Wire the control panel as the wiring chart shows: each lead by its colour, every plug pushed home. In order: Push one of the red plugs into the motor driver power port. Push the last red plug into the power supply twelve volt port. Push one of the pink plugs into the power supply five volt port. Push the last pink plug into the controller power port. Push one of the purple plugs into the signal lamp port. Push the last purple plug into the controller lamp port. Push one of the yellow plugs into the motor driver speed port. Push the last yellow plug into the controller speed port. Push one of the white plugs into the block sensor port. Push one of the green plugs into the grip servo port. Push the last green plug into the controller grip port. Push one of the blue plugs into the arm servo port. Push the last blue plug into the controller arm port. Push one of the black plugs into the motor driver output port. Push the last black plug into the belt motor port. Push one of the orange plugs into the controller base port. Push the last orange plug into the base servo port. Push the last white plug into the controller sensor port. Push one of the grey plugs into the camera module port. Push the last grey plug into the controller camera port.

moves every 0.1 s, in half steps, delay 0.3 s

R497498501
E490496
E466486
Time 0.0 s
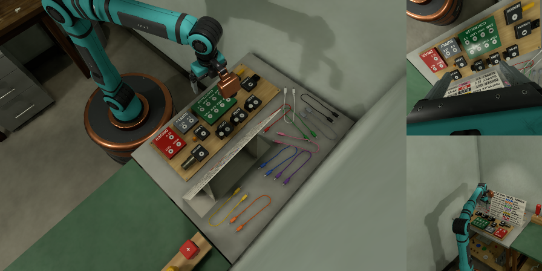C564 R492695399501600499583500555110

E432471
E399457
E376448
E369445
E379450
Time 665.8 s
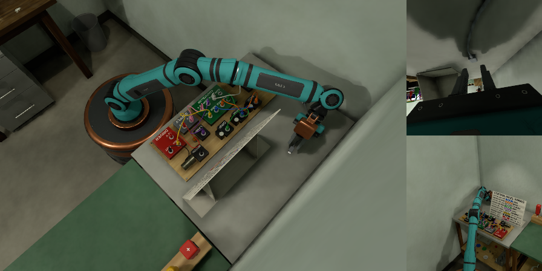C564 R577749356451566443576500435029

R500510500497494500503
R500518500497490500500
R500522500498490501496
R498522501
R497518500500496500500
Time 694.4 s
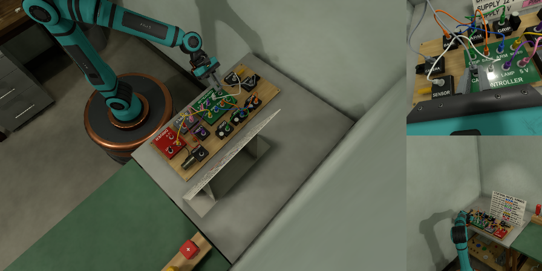C564 R502739426550570448428500430017

R497508500497498503500
R496510501
R496510501496500501500
R496508501
R497506500
R497504500
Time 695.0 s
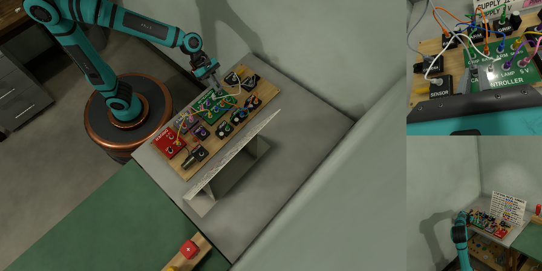C564 R501741426550570448429498429017

R497502500
R497502500
R497504500
hold
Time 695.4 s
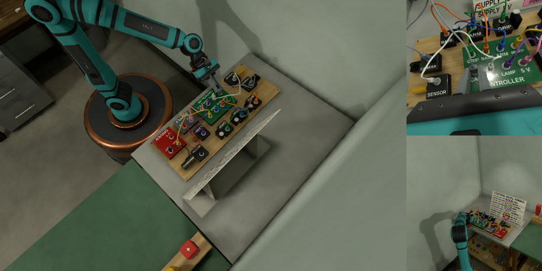C564 R501742426549569447429497430017

hold
hold
hold
hold
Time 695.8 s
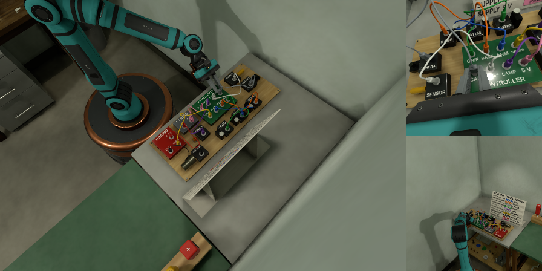C564 R501743426550569447429497430017

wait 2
R497502500
R497504500
R497506500
R497506500
R497508500
R497508500
R497510500
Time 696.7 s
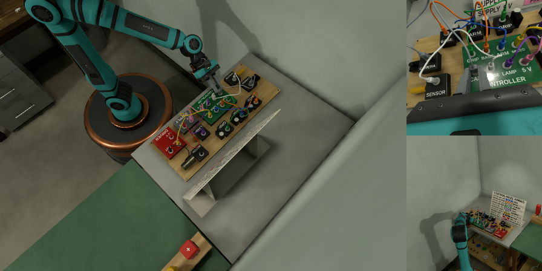C564 R501744426550568447429497429017

R497510500
R497512500
R497510500
hold
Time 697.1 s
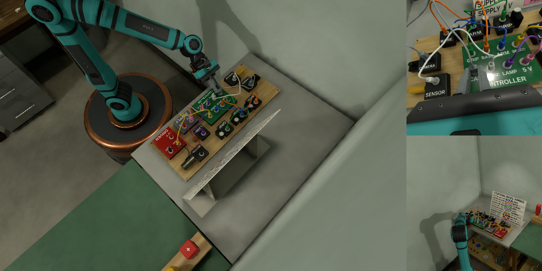C564 R501744426550568447429497429017

R497506500
hold
hold
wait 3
R497504500
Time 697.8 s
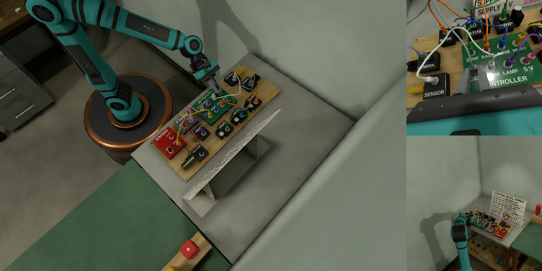C564 R501745426550568447429497430017

R497502500
R497500500
R497498500
hold
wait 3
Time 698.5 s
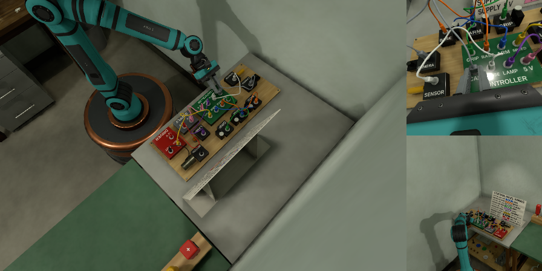C564 R501745426550569447429497429017

hold
hold
hold
R499496501
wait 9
R497496500500500500515
R499496501500500500506
hold
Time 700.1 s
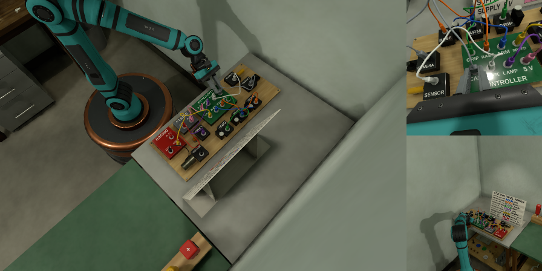C564 R501745426549569447429497430017

hold
hold
hold
R494494503
